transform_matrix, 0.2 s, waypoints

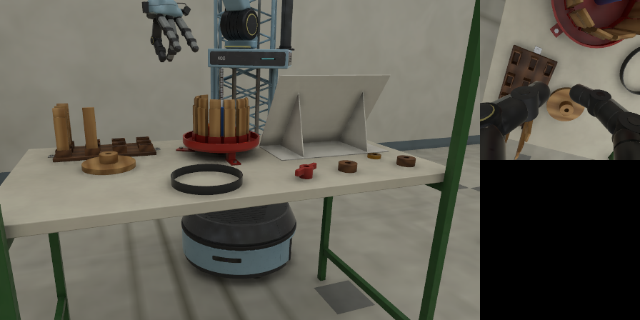R 640 -128 1062, 3 5 -100, 63 77 6, 21, tips 0 -23 176, 30 124 157, 0 21 178, -30 124 157. Base. Camera 1792 330 1063, -95 -17 -28, -19 98 2
matrix: -0.773 0.634 0.025 0.640 0.635 0.771 0.053 -0.128 0.014 0.057 -0.998 1.062; gripper: 0.021; thumb: 0.000 -0.023 0.176; index: 0.030 0.124 0.157; middle: 0.000 0.021 0.178; ring: -0.030 0.124 0.157
base: 0.000 0.000 0.000

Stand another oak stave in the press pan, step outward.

matrix: -0.705 0.708 0.040 0.678 0.709 0.703 0.046 -0.186 0.004 0.060 -0.998 1.048; thumb: 0.000 -0.024 0.176; index: 0.030 0.125 0.157; middle: 0.000 0.022 0.178
